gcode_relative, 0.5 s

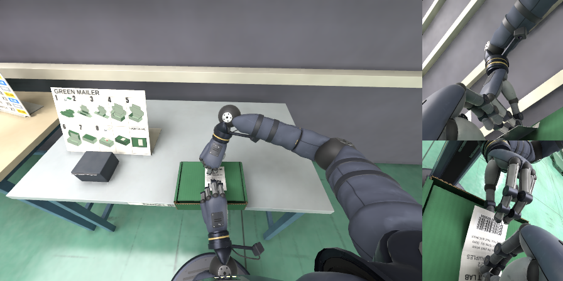R 449 -81 94, 16 6 -98, -81 58 -10, 0, tips 15 39 123, 23 48 125, 6 48 124, -10 43 56, -22 42 51. L 365 -71 113, 90 -3 -44, -44 2 -90, 18, tips 16 -29 124, 24 -62 125, 6 -63 125, -10 -40 66, -22 -39 59. Base. Head -10 48. Camera 127 -13 626, 66 -12 -74, -17 -98 0

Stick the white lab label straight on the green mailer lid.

T1 G91 G1 X-0.3 Y-0.2 Z0.9
T2 G91 G1 X0.0 Y0.8 Z-2.0 A0.0 B0.0 C0.0 S16.1
T2 M100 (thumb) -0.8 -1.4 -0.4
